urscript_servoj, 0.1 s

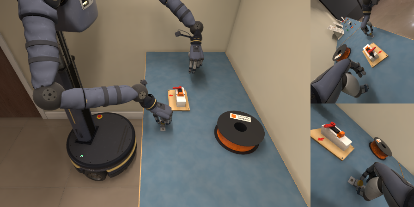R joints 13 44 -42 94 21 -44 34, 496 -259 29, 0 -1 -100, 98 17 0, 9, tips 15 30 124, 16 64 125, 6 43 73, -10 40 65, -21 39 59. L joints 75 17 -117 44 -32 45 94, 619 93 102, 0 0 -100, -11 99 0, 26, tips 15 -27 125, 24 -67 126, 7 -68 125, -10 -40 66, -22 -39 59. Torso joints 829. Base. Camera 533 -863 729, -9 72 -69, 99 13 1
servoj([0.2245, 0.7672, -0.7365, 1.6489, 0.3742, -0.7651, 0.5962]) # right
rq_move(232) # right
set_thumb([0.015, 0.030, 0.124]) # right
set_index([0.016, 0.064, 0.125]) # right
set_middle([0.006, 0.043, 0.073]) # right
set_ring([-0.010, 0.040, 0.065]) # right
set_little([-0.021, 0.039, 0.059]) # right
servoj([1.3080, 0.2955, -2.0351, 0.7748, -0.5659, 0.7892, 1.6488]) # left
rq_move(186) # left
set_thumb([0.015, -0.027, 0.125]) # left
set_index([0.024, -0.067, 0.126]) # left
set_middle([0.007, -0.068, 0.125]) # left
set_ring([-0.010, -0.040, 0.066]) # left
set_little([-0.022, -0.039, 0.059]) # left
set_torso([0.829])
set_base([0.000, 0.000, 0.0000])

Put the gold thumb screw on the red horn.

rq_move(221) # right
set_thumb([0.015, 0.028, 0.124]) # right
set_index([0.015, 0.065, 0.125]) # right
set_middle([0.006, 0.044, 0.073]) # right
set_little([-0.021, 0.039, 0.060]) # right
set_thumb([0.015, -0.026, 0.125]) # left
set_index([0.024, -0.068, 0.125]) # left
set_base([0.000, 0.000, 0.0002])
